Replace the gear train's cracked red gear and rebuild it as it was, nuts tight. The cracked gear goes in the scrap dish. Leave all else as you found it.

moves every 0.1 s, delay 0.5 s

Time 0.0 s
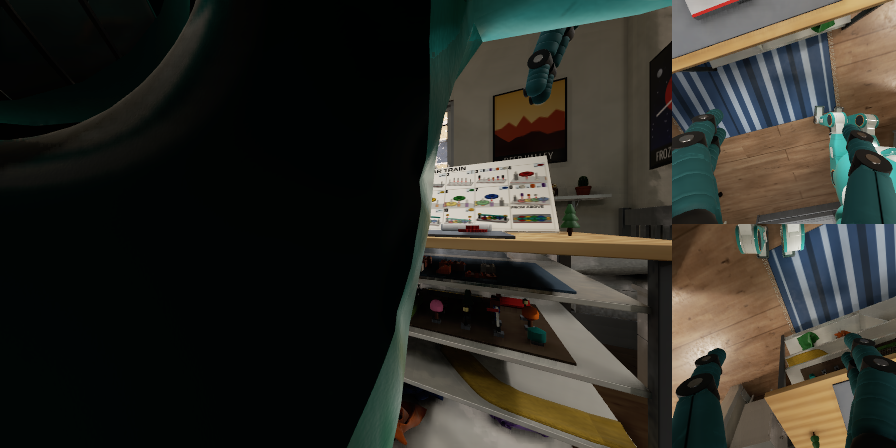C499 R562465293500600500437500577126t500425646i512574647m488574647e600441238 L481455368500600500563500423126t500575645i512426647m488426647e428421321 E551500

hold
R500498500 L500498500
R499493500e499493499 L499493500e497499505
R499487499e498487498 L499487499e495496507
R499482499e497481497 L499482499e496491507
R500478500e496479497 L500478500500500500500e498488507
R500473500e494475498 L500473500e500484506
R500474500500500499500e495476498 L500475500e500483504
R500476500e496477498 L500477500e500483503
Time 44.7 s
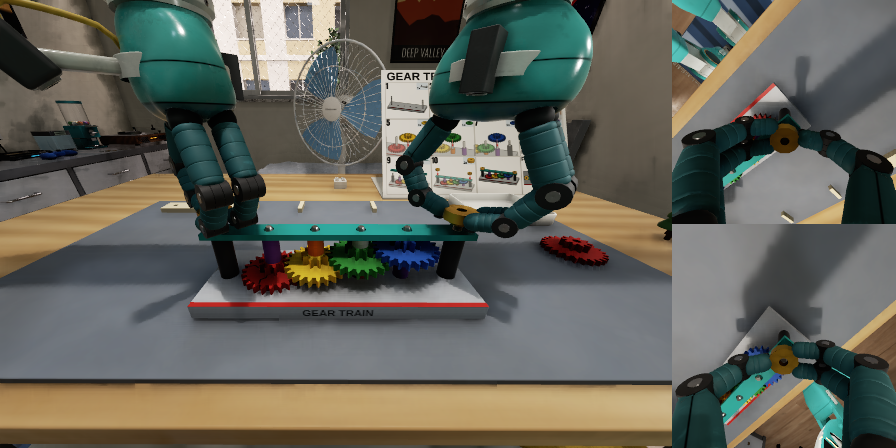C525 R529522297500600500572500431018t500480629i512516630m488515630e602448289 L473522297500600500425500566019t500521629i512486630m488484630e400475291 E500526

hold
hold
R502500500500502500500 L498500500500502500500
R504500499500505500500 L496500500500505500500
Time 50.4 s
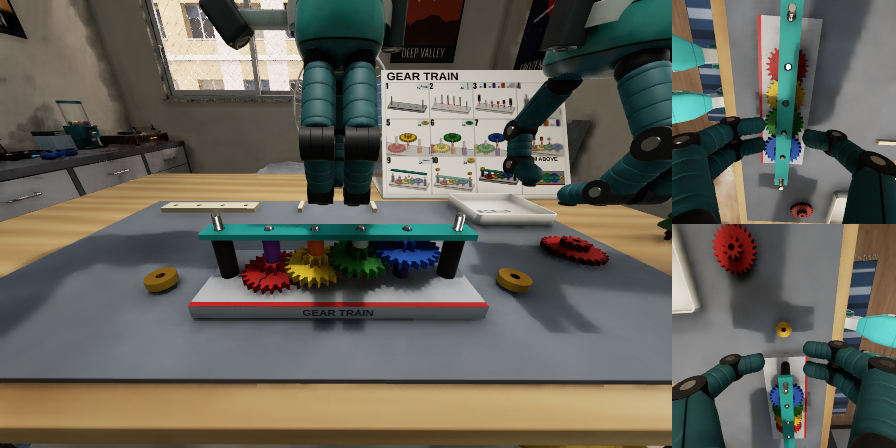C525 R547516297500600500500500400037t500472629i512526631m488527630e617443275 L501516297500600500500500600036t500527630i512474630m488474631e428469302 E500526

L501524500
L500521500500501500500
L500513500t500496500i500504500m500505499
L500507499i500505500
L500504499t500496500m500506500
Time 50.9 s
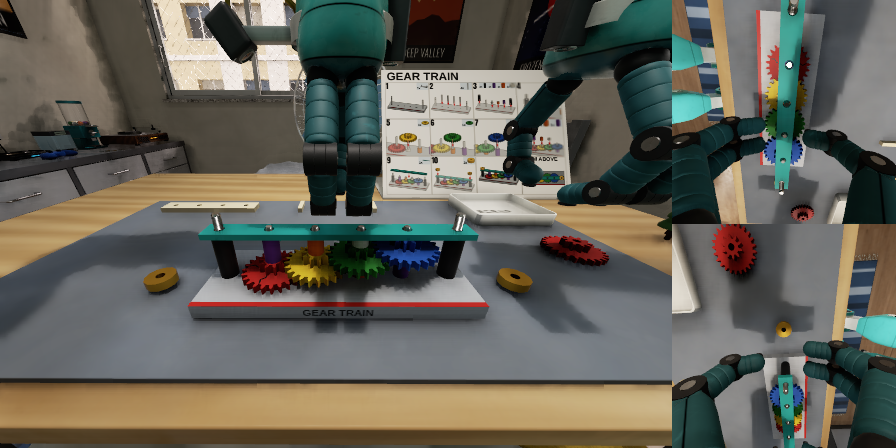C525 R547516297500600500500500400037t500472629i512526631m488527630e617443275 L502520297500600500500500600036t500527630i512474630m488474631e428472302 E500526

Lt500497500i500505500m500505500
Li500505500m500505500
L500500500t500497500m500505500
Lt500497500i500505500m500505500
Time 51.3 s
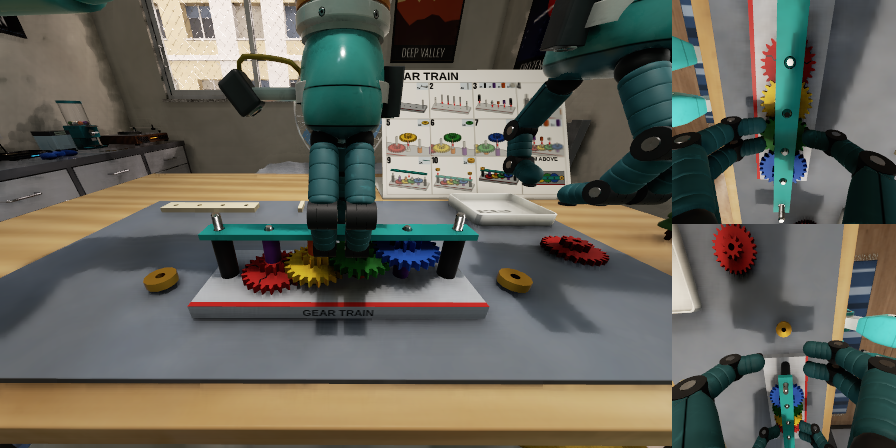C525 R547516297500600500500500400037t500472629i512526631m488527630e617443275 L502527297500600500501500600031t500524630i512477630m488477631e427476301 E500526

Lt500496500i500505500m500505500
Lt500501500m500501500
Lt500499499i500500499m500501499
L500496501t500497498i500501499m500502499
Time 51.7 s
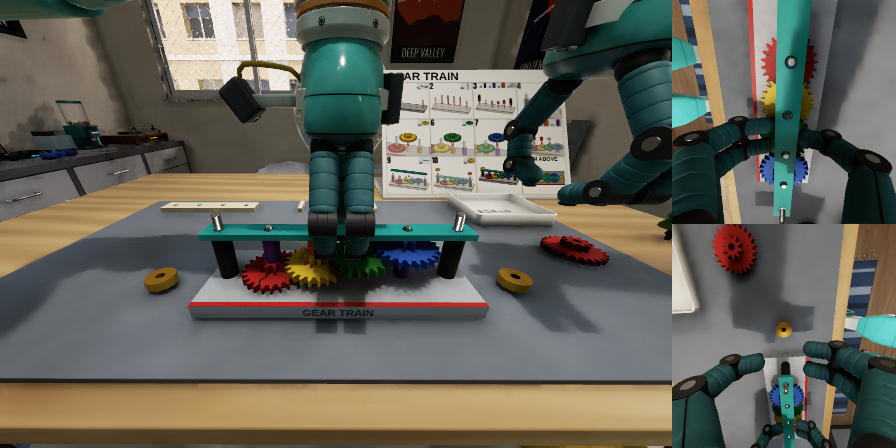C525 R547516297500600500500500400037t500472629i512526631m488527630e617443275 L502527297500600500501500600022t500522630i512482630m488483631e427476301 E500526

L500490501t500496498i500500499
L500480500t500496498i500502499m500503499
L500475501i500503499
L500478509
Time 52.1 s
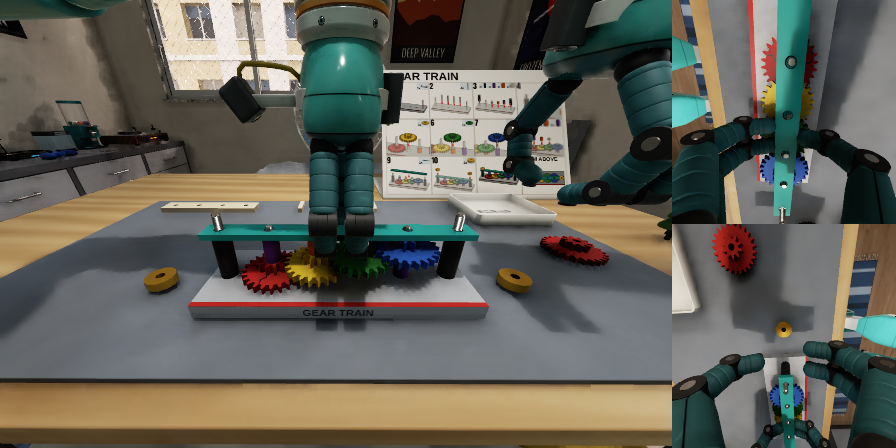C525 R547516297500600500500500400037t500472629i512526631m488527630e617443275 L502527297500600500501500600020t500522630i512485631m488485631e427476301 E500526

R499500500t500499500i500501500m500501500 L500485519
R495500500 L500493533
R489499500 L499500544
R479499501i500501500 L499506549
